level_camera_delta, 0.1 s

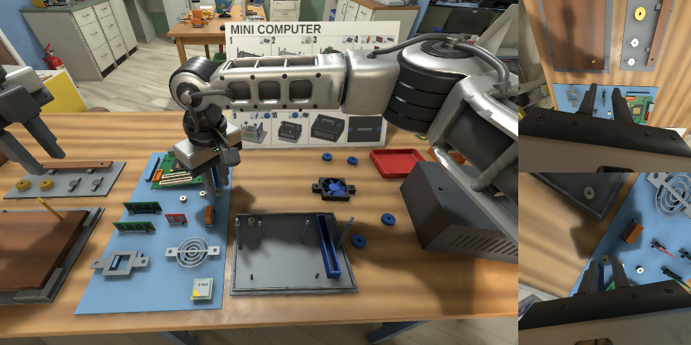R -87 339 309, 0 100 0, -69 0 -72, 24. L -334 225 258, 0 100 0, 16 0 99, 28. Base. Head -6 45. Camera 371, 0 70 71, 100 0 0

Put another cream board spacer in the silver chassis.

R499511500500500500500
